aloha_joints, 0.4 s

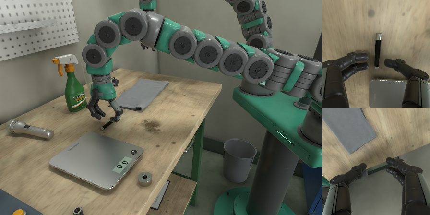R joints 50 8 -19 14 35 32 31, 585 -415 172, 0 0 -100, 50 -87 0, 44, tips 0 -31 146, 12 30 147, -12 30 147. L joints -15 25 1 -2 0 36 -25, 813 31 25, 2 -2 -100, -79 61 -3, 32, tips 0 25 129, 12 -24 130, -12 -24 130. Camera 749 706 422, -17 -86 -48, -98 20 -1
[-0.267, 0.441, 0.024, -0.029, 0.001, 0.636, -0.442, 0.25, 0.000, 0.025, 0.129, 0.012, -0.024, 0.130, -0.012, -0.024, 0.130, 0.869, 0.133, -0.330, 0.242, 0.603, 0.554, 0.533, 0.35, 0.000, -0.031, 0.146, 0.012, 0.030, 0.147, -0.012, 0.030, 0.147]

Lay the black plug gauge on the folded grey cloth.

[-0.265, 0.425, 0.021, 0.019, 0.000, 0.588, -0.455, 0.25, 0.000, 0.025, 0.129, 0.012, -0.024, 0.130, -0.012, -0.023, 0.130, 0.869, 0.133, -0.330, 0.242, 0.603, 0.554, 0.533, 0.35, 0.000, -0.031, 0.146, 0.012, 0.030, 0.147, -0.012, 0.030, 0.147]
